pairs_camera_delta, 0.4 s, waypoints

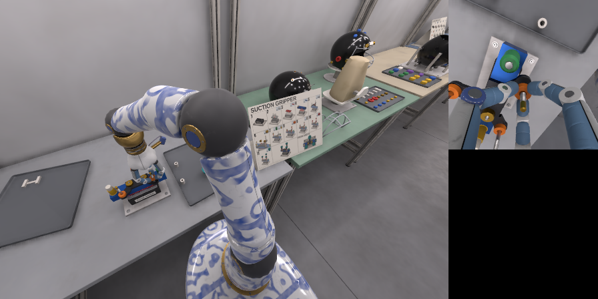R -268 100 621, 0 69 73, 43 66 -62, 16, tips 0 -16 146, 13 7 145, -15 8 146. Base. Head -30 47. Camera 657, 0 -68 -73

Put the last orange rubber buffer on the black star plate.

position x=+0 y=+3 z=+3 rotation rx=+0.0 ry=+0.0 rz=+0.0 grip=-14 thumb thumb_x=+0 thumb_y=+0 thumb_z=+0 index index_x=+0 index_y=+0 index_z=+0 middle middle_x=+0 middle_y=-1 middle_z=+0
